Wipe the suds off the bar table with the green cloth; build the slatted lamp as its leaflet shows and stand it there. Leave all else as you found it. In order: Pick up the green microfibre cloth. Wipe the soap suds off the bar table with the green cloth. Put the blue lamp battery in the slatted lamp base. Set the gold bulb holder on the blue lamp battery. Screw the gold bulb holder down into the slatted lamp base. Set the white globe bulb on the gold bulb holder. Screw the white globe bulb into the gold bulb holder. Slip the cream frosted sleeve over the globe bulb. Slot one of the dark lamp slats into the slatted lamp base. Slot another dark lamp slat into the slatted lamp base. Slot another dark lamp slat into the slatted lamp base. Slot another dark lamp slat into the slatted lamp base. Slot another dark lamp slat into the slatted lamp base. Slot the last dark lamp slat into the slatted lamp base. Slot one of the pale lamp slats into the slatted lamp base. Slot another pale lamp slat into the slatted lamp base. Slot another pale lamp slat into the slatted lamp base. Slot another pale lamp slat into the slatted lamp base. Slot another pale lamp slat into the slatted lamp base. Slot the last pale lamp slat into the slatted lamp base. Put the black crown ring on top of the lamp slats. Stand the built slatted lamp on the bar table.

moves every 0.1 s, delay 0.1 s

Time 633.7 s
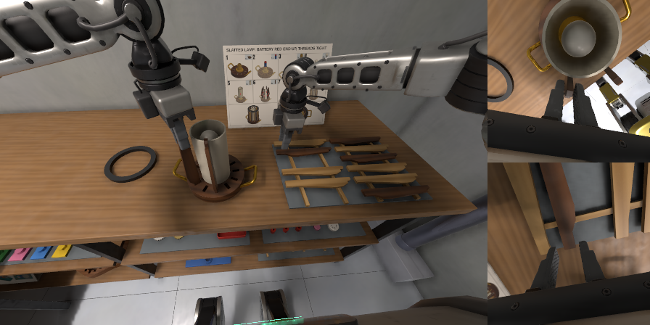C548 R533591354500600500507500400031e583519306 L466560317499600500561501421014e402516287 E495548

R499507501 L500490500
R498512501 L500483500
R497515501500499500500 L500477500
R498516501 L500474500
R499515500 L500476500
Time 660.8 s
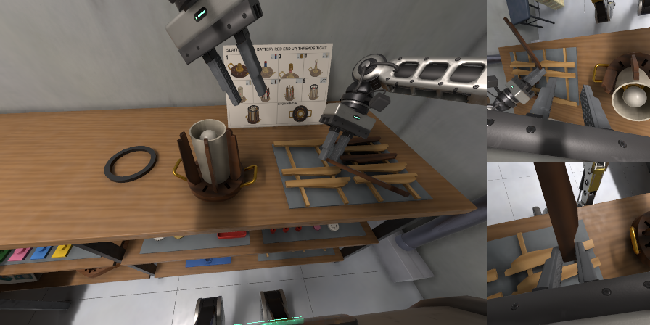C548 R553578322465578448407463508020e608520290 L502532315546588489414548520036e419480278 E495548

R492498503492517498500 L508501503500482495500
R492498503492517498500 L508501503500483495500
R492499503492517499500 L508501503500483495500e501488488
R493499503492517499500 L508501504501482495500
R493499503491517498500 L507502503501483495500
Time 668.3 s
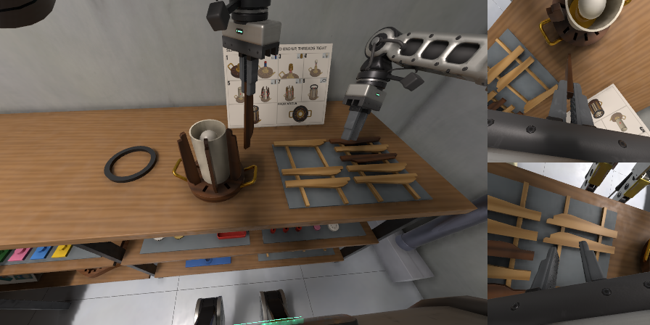C548 R573573338485588456419463454031e602518295 L501544346500600500434500575007e454492291 E495548

R508505503507484502500e503496496 L491503494
R508505504507484502500 L492503493e488493496
R508504505508484501500 L492504493
R509504505508484501500 L491503493
R508504504508484502500 L491504492
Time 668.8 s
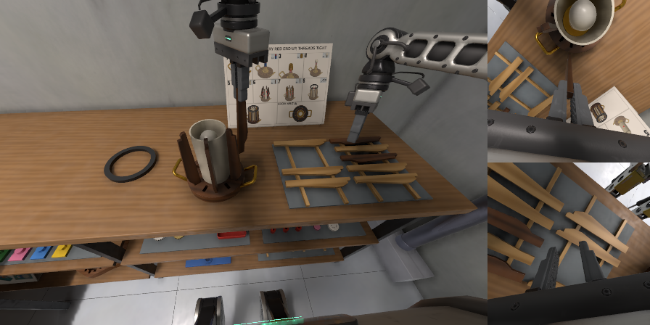C548 R577576341495594466439470427031e604517293 L497546342500600500438500579007e447489290 E495548

R508504504508484502500 L492505493
R508504505508484502500 L493505493
R508505505508483502500 L493505494
R508505505508483501500 L493506494
R507504505508484501500 L494506495
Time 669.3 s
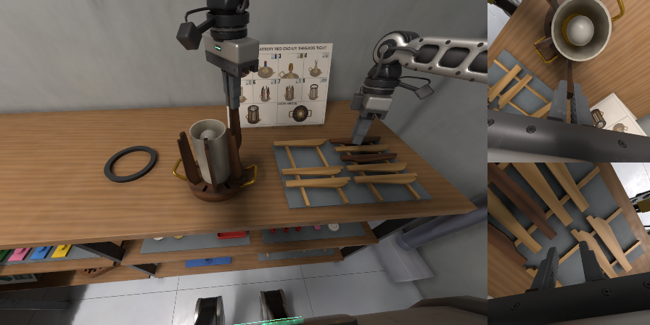C548 R582578343501598481469482407031e609518288 L492549338500600500438500579007e440487289 E495548

R507504505508484502500 L495505497
R507504505508484502500 L497504499
R507504505508484502500 L499504500
R507504505508484501500 L499503500
R506506504507485501500
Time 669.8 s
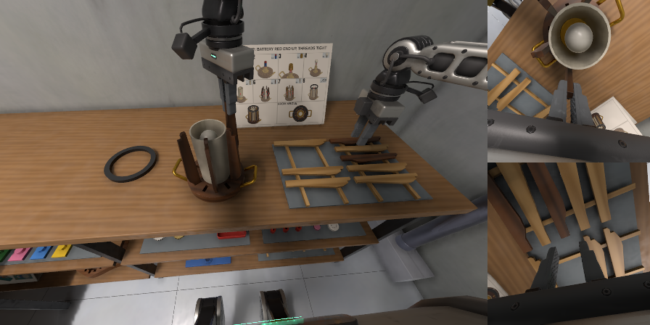C548 R586580346501600496500496400031e614520283 L491552337500600500438500579007e438487289 E495548

R503515503504491501500 L500500500
R501524501
R500524500
R500516500500500500500
R500508500
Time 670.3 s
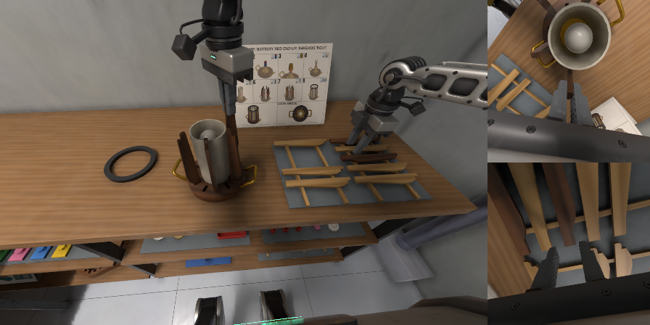C548 R587589347500600500508500400031e615523282 L491552337500600500438500579007e438487289 E495548

hold
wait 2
L499501500
L498503500500501499500
L497504500501501498500
L497503499
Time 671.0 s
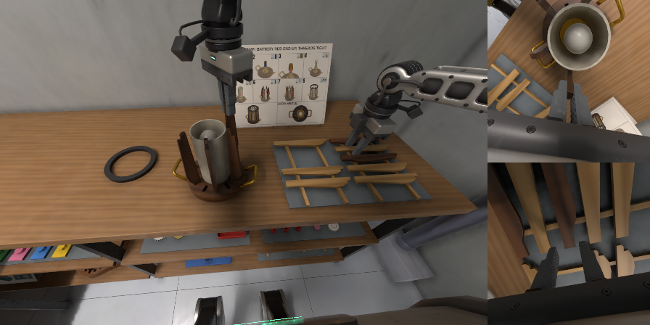C548 R587591347500600500508500400031e615523282 L490552337501600500439500579007e436488289 E495548

hold
hold
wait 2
L500501501
L500502501
L500504500
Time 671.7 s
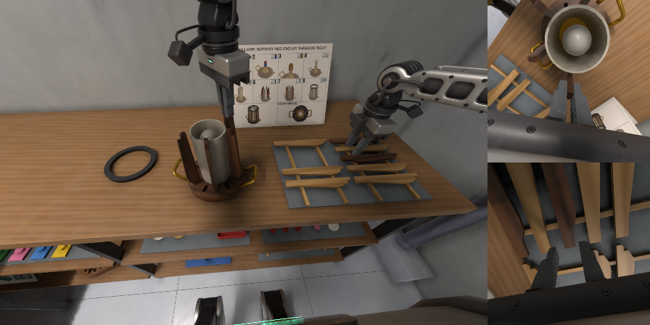C548 R587591347500600500508500400031e615523282 L490553337502600501439500579007e436488289 E495548

L500504500
L500504500
L500504500
L500505500
L500505500
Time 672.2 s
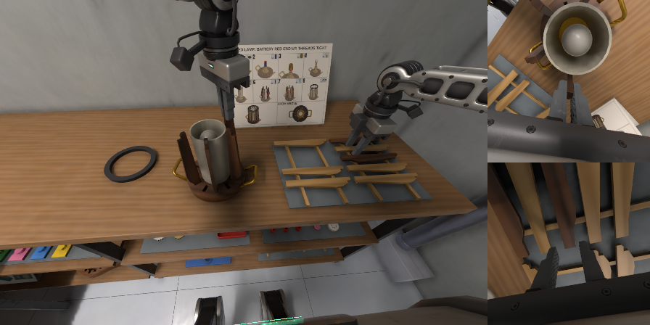C548 R587591347500600500508500400031e615523282 L490555337502600501439500579007e436488289 E495548

L500505500
L500504500
L500504500
L500504500
L500504499
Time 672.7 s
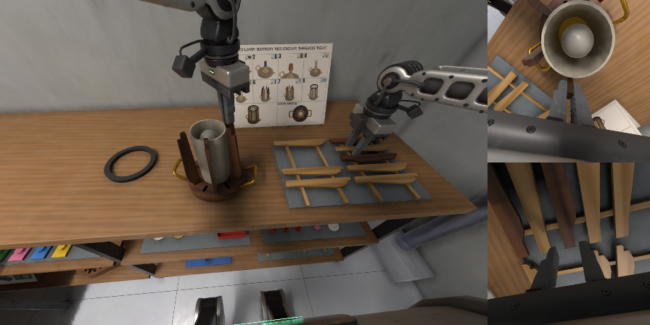C548 R587591347500600500508500400031e615523282 L490558337502600501439500579007e435490290 E495548

L500504499
L500505500
L500506500
L500500500
hold
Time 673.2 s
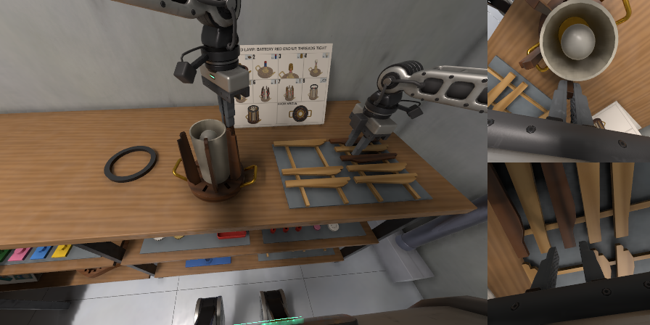C548 R587591347500600500508500400031e615523282 L490560337502600501439500579007e435490290 E495548

hold
hold
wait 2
L500500500500500500514
L500500500500500500507
hold
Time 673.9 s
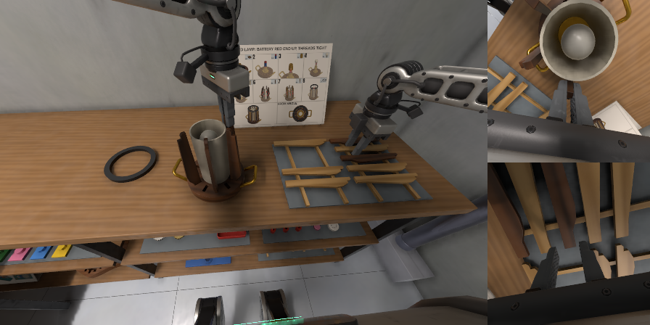C548 R587591347500600500508500400031e615523282 L490560337502600501439500579019e435490290 E495548

hold
hold
hold
R499504500 L500495500
R499508500 L500489500
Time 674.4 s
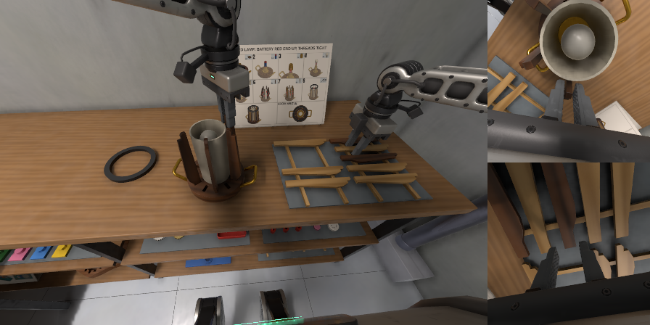C548 R587591347500600500508500400031e615523282 L490560337502600501439500579014e435490290 E495548

R499512500 L500482500
R499515500 L500478500
R500517500 L499476500
R500516500 L499477500
R500513500 L499485500
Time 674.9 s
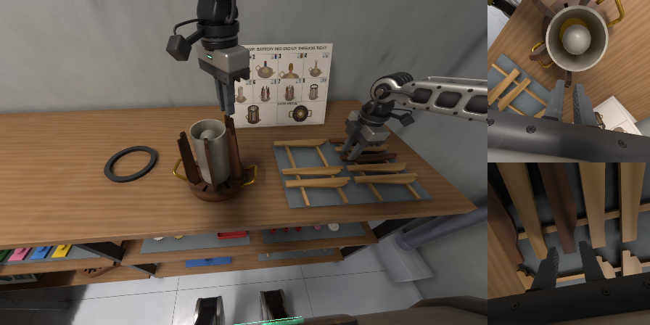C548 R586598347500600500508500400031e614526283 L490549337502600501439500579014e435486288 E495548

R500509501 L500495499
R499505501
hold
hold
hold
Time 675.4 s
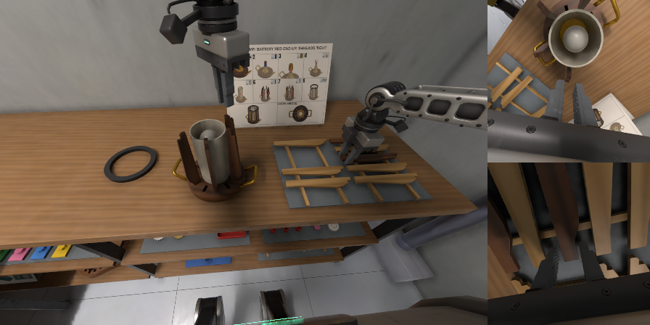C548 R586602347500600500508500400031e614527284 L490546337502600501439500579014e436486287 E495548

R500500500500500500469
hold
hold
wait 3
R501490500 L500496500498496500522
R500480500 L500492499496492499500
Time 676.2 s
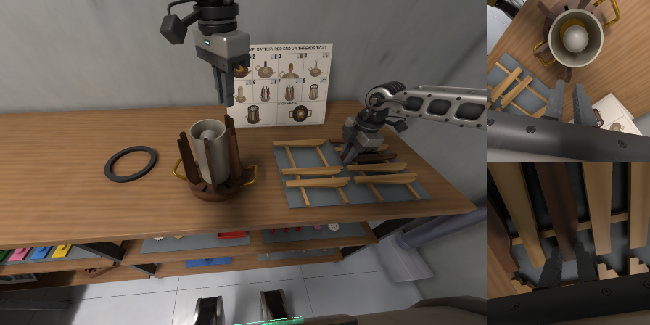C548 R586602347500600500508500400020e614527284 L490546337502600501439500579014e436486287 E495548

R496476498498504500500 L501489498494489497500
R491479496495510499500 L502488497494486495500
R487484495493514499500 L505490492494484494500
R485489493492516499500 L507493487494483494500
R485492492492517498500 L508494485495483493500
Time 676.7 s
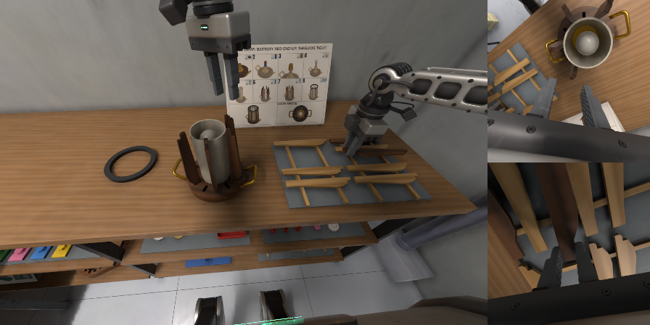C548 R583591346501600494495494400020e613524285 L491541335510599492423512563036e435486287 E495548

R485492492492517498500 L508494485496483492500e487492492
R485492492491517498500 L508494485496484492500
R485493491491517498500e490494509 L509493486496484492500
R485493491492516498500 L509493487496484492500
R484492492492516499500 L508493487497484492500
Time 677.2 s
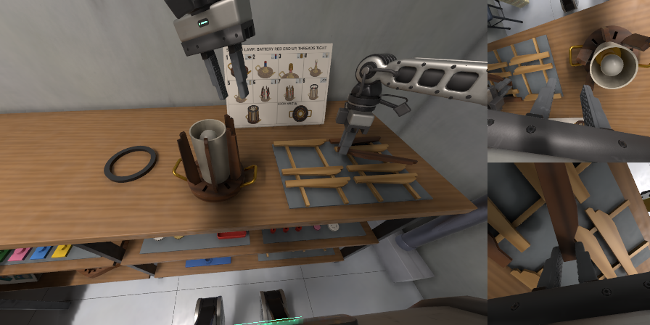C548 R574587341500598478463479409020e608521290 L495537327526596490411528535036e428482283 E495548

R483491492492517499500 L509493487498484491500
R483492492492517498500 L509494488499484491500
R484492492492517498500 L509494488499483491500e486489486
R485492492491517499500 L509494489499483491500
R485492492491517499500 L510496490500484491500
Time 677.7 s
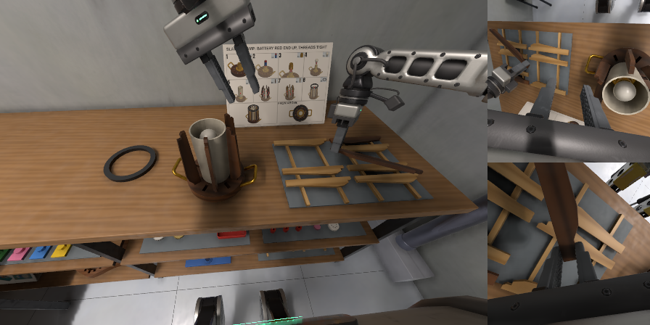C548 R566582337494593465436469430020e604520294 L500534320544590498410544505036e420478276 E495548

R484492493492516498500 L511498493500484492500
R486493493492516498500 L514499498501484492500
R489495494492517499500 L515502502502484492500
R491497496491517499500 L513503503502487493500
R492498497491517498500 L509502502501491495500
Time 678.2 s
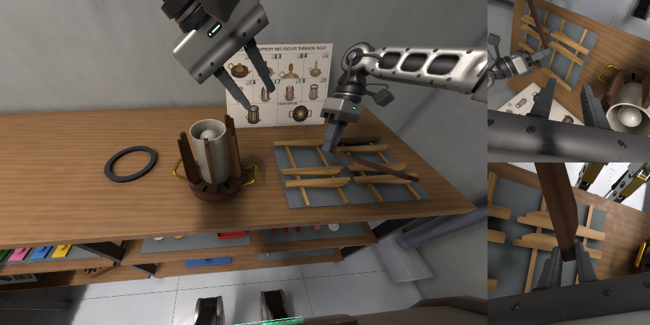C548 R557578332482586453416462462020e601520296 L508533318556581516422559477036e419473269 E495548

R492499497492517498500 L504501501501496497500
R493499497492517498500
R493499497492517499500 L500499501500500500500
R493499498492517499500
R492498498492517498500
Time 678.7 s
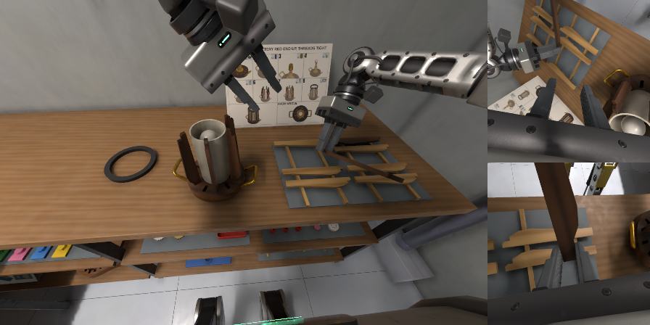C548 R553578331468579448408461497020e602522296 L510534318558579520426562474036e420472268 E495548

R492498497492517498500
R492499497492516499500
R493499498492517499500
R493498498491517498500
R493498498491517498500e505498495
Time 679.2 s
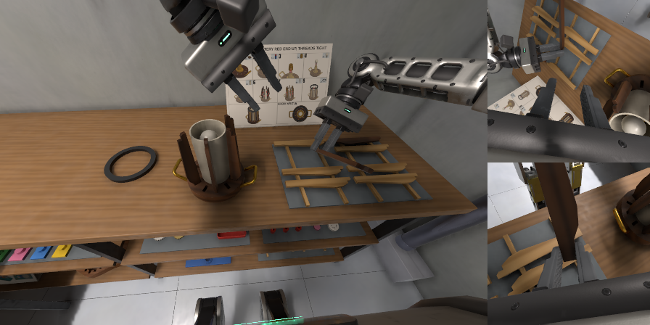C548 R549577330455573449411466529020e604523294 L510534318558579520426562474036e420472268 E495548

R493499498492517499500
R493498499492517499500
R493498499492516499500
R493499499492516498500
R493499499492517498500
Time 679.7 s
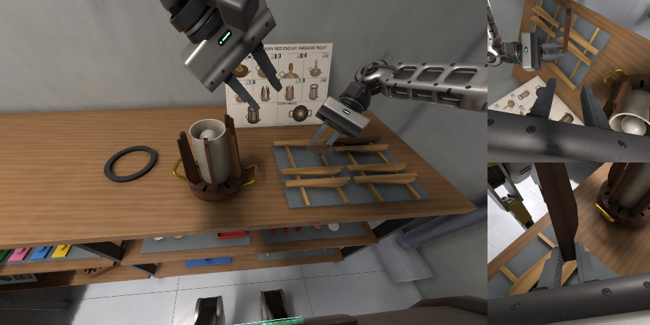C548 R545576329441567455426477563020e608523290 L510533318558579520426562474036e420472268 E495548

R493498499492517499500
R493499499492517499500
R493499500492517498500
R493499500492517498500
R493499500492516499500
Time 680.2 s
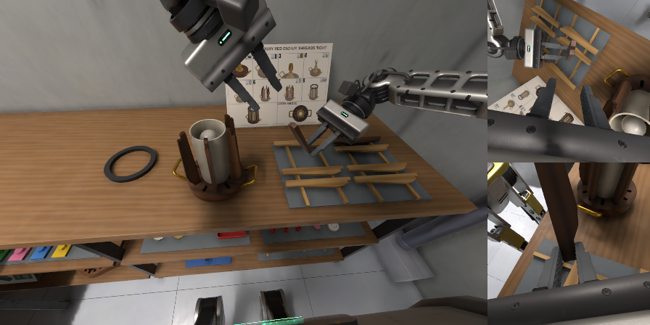C548 R541575328430563466450491586020e613523285 L510533318558579520426562474036e420472268 E495548

R495499500493513499500
R497499500495510499500
R498500500
hold
hold
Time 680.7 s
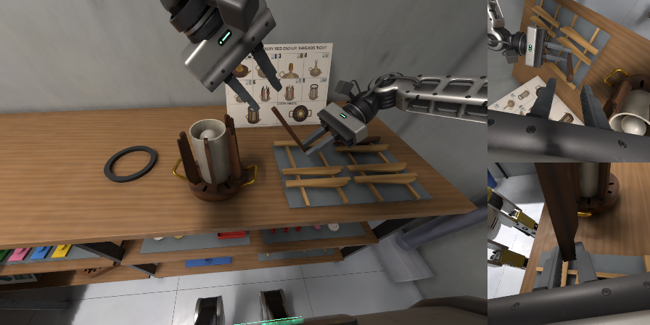C548 R539575328426561474466500594020e615523283 L510533318558579520426562474036e420472268 E495548

hold
L502505500
L505511501501499501500
L510518504
L513521505
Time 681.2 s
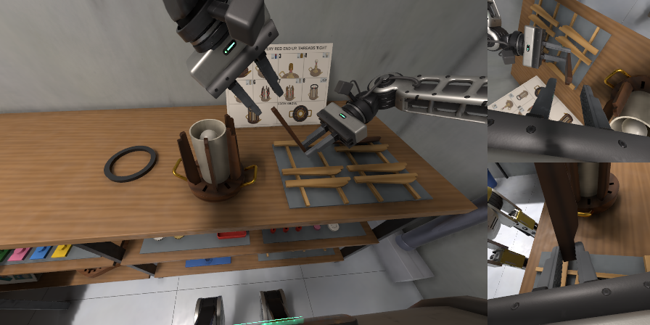C548 R539575328426561473466500594020e615523283 L512538319557579521425561474036e423472270 E495548

L512519505
L509512504
L505506501
hold
hold
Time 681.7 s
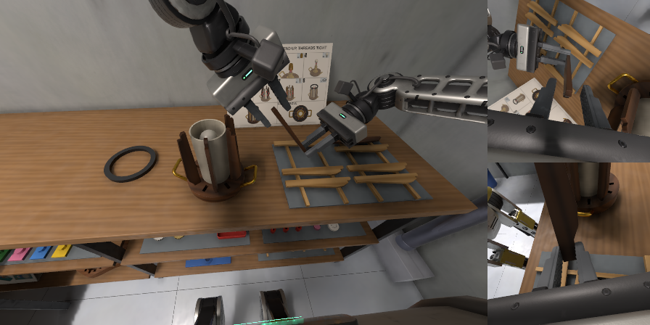C548 R539575328426561473466500594020e615523283 L516544320557579521425561473036e428473273 E495548

hold
L500499500500500500464
hold
hold
hold
hold
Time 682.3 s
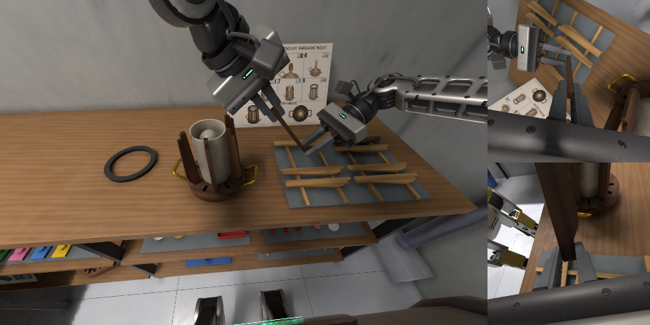C548 R539575328425561473466500594020e615523283 L516544320558579521426561474007e428473273 E495548

hold
R501500500500500500515
R500500500500500500511
R500500500
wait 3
R506495502
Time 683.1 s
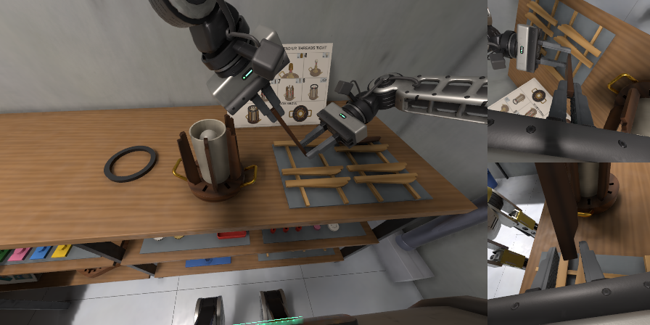C548 R539575328426561473466500594031e615523283 L516544320557579521425561473007e428473273 E495548

R512490504e502494496 L500500501500501501500
R517486506 L499498504498502507500
R518486507501499500500 L498496507497504513500
R515491507503493501500 L498495509496505516500
R511497506506487501500 L498496509496505517500
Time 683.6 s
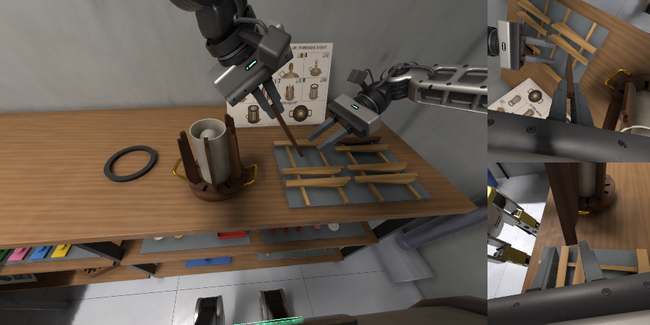C548 R545570331426561473466499594031e616521281 L515542322550585517419553475007e431473275 E495548

R508500506508484501500 L497496510496505517500
R508501506508484501500 L497495510496505517500
R508501506508484502500 L497494510496505517500e534504506
R509501507508484502500 L497494510496505517500
R510500506508483501500 L497494509496505517500
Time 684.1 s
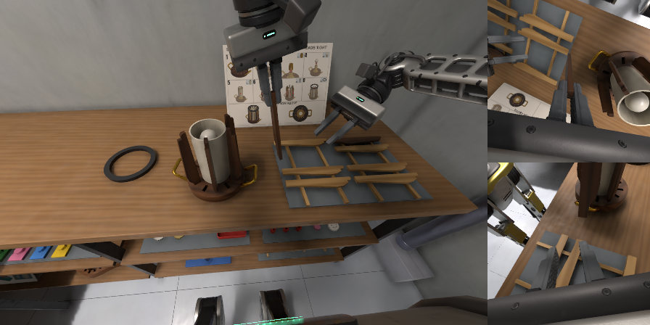C548 R551569334433564462442486580031e610521288 L514540327521598506404522480007e447475278 E495548

R509500506508483501500 L496495509496505515500
R509501506508484501500 L495497513498503509500e517518512
R509501507507484501500 L493500519e503519516
R509500508507484501500 L488502525500500501500
R509500508508484502500 L483503528
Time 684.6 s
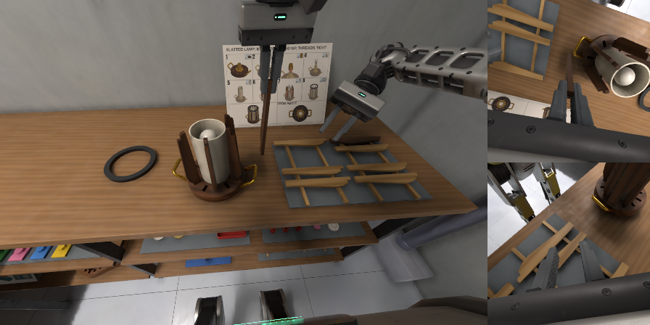C548 R556569338446569452419473552031e601522296 L510538336500600500401500486007e459485286 E495548

R509501507508484502500 L480505528
R509501507508484501500 L477505527
R509501507508484501500 L475505526
R509501508508484501500 L474504524
R509501508508483501500 L472503521
